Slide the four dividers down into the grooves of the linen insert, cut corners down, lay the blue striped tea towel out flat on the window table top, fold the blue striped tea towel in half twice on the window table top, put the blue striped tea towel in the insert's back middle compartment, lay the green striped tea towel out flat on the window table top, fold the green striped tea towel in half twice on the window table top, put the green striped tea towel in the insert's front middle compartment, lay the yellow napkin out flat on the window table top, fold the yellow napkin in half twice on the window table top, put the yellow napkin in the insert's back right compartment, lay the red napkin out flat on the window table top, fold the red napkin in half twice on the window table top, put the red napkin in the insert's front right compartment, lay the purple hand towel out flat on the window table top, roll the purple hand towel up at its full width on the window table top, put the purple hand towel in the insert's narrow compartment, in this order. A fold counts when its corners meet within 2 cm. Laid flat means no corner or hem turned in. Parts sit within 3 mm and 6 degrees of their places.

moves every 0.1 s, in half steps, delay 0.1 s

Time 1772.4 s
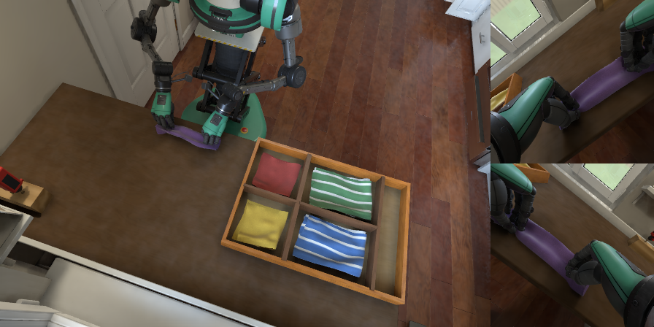C561 R450755433511598485485486402000t515544624i522551626m504549624r487547622l473549609e413729540 L486754418482598497548511587001t515466625i521451625m504448623r487450622l473450610e575733486

Lt502479493
Li499509496
hold
Lm500502500
hold
R500500500t502512495i498491496m500499499r500501500l499502500
R500492500t501502498i499498498m499504500r500506500l499505500 Lt502478493
R499486498t501492501i500507501m499507501r500510500l500510500
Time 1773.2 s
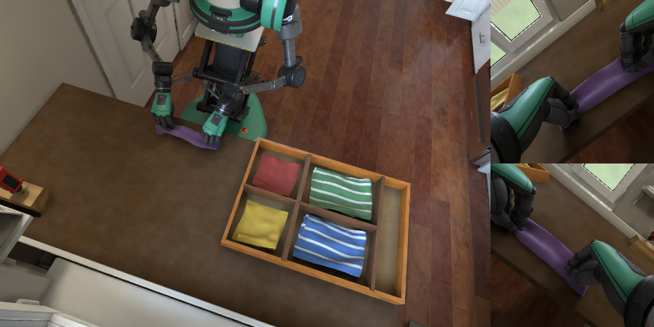C561 R450755433511598485485487402000t514546623i522551625m505548624r487548622l473549609e413729540 L486754418482598497548511587001t515466625i520451625m504449624r488451622l473451610e575733486

R499484498t501489501i500507500m500508501r501507500l500509500
R498488499m500508501r500507500 Li500510496
R500494500i499503500l500504500 Lm500502499
R501498498i499501500
Lt501478492m500503499
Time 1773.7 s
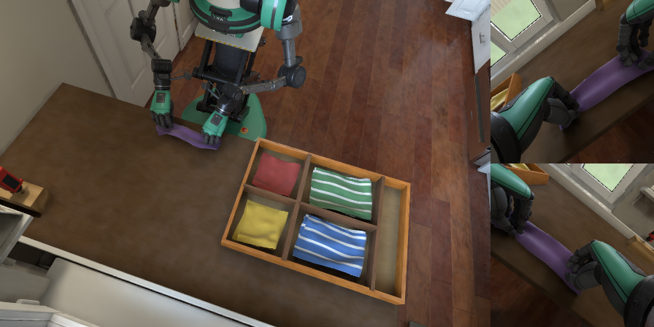C561 R450752433511598485485487402008t515535624i522559625m504558625r487559622l472560609e412729539 L487754418482598497548511587000t516465625i522451625m504449624r488451621l473451610e575733486

hold
hold
R499498496t500502500i500496500m500497500r500496500l500496500
R499496489t500504500i500495500m500496500r500495500l500494500
R497496482i500494500m500495500r500495500l500494500
R495498480502500499500t500504500i500495499m500495500r500495500l501495500
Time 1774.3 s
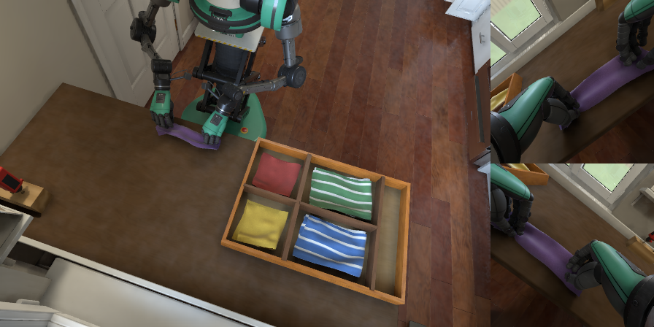C561 R450751432511598485485487402005t515536624i521556626m504557625r487557622l472558609e412729538 L487754418482598497548511587000t516465625i522451625m504449624r488452621l473451610e575733486

R496506484507500498500t499503500m500495500r500496500
R496514491509498498500t499503500i500498500
R499518496509498498500t500504500i500496500m500495500r500495500l500495500
R499512498507500498500t500505500m500495500
R499506498t500505500i500495499
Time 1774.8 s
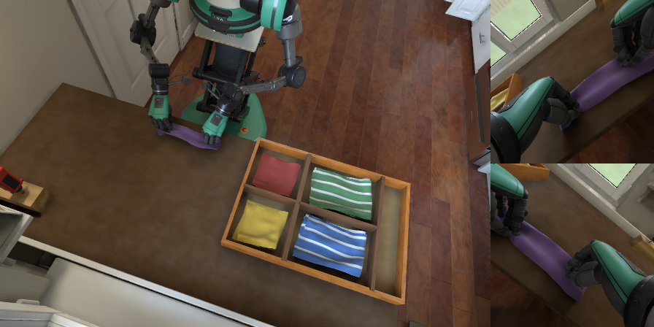C561 R449753429513599490486492401000t515540624i521551626m504550625r487550622l472552610e413728534 L487754418482598497548511587000t516465625i522451625m504449624r488452621l473451610e575733486

Rt500507500
Rt501506498i499496499
Rt501514495i499492497m501496498
Rt502522492i498489495m501495497
Rt502522492i498487495m501494497
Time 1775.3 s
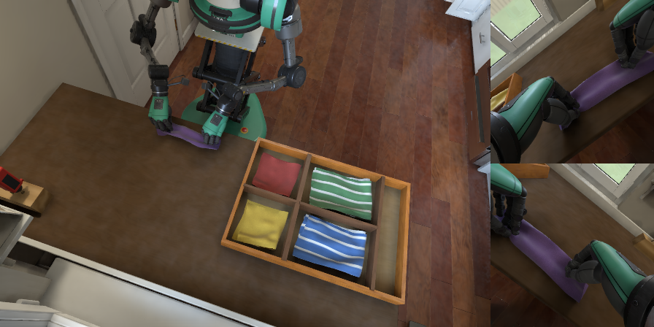C561 R449754429513599492486494401000t515542625i522550626m504547626r487547622l472548610e413728533 L487754418482598497548511587000t516465625i522451625m504449624r488452621l473451610e575733486

hold
Rm500494497
R500502500
Ri497488495
R501502498
